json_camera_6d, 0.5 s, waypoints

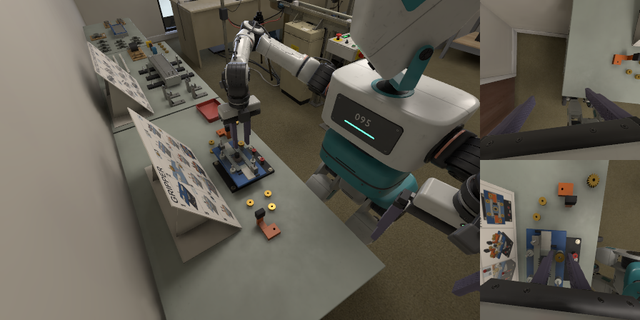R 4 -63 824, 5 68 73, 91 -34 26, 34. L 324 180 418, 5 68 73, -70 -50 51, 128. Base. Camera 651, -5 -68 -73
{"right": {"position": [0.004, -0.063, 0.824], "rotation": [-0.420, -0.651, 0.632, 0.906, -0.337, 0.256], "gripper": 0.034}, "left": {"position": [0.324, 0.180, 0.418], "rotation": [-0.710, 0.537, -0.455, -0.702, -0.496, 0.511], "gripper": 0.128}, "base": [0.000, 0.000, 0.000]}

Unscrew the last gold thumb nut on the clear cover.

{"right": {"position": [0.004, -0.063, 0.824], "rotation": [-0.421, -0.650, 0.632, 0.906, -0.337, 0.257], "gripper": 0.000}, "left": {"position": [0.324, 0.180, 0.418], "rotation": [-0.710, 0.537, -0.455, -0.702, -0.496, 0.511], "gripper": 0.128}, "base": [0.000, 0.000, 0.000]}
